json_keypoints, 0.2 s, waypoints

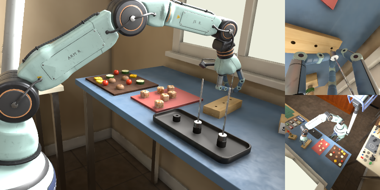R 708 103 78, 36 13 -93, 87 32 38, 20, tips 0 -16 133, 18 9 148, -17 8 148. Base. Camera 108 -740 405, 26 90 -35, 96 -27 3
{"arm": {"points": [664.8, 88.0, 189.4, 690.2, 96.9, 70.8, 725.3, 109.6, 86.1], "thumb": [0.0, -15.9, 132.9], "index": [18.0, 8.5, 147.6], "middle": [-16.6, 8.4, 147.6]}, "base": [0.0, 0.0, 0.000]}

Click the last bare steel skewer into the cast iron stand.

{"arm": {"points": [626.3, 74.0, 199.1, 657.5, 85.1, 83.0, 679.9, 93.2, 92.7], "thumb": [0.0, -16.0, 132.9], "index": [7.1, 6.0, 143.6], "middle": [-6.6, 6.4, 143.8]}, "base": [0.1, 0.0, 0.000]}
